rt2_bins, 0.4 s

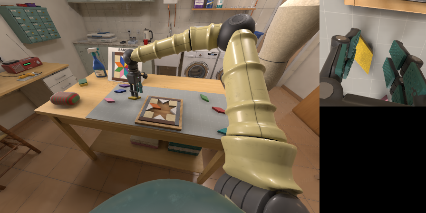R 770 -121 942, -1 0 -100, -72 69 0, 47. Base. Head -22 41. Camera 128 -32 1362, 70 -28 -66, -38 -93 0

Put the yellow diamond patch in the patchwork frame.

0 150 141 113 127 129 145 147 128 128 128 128 128
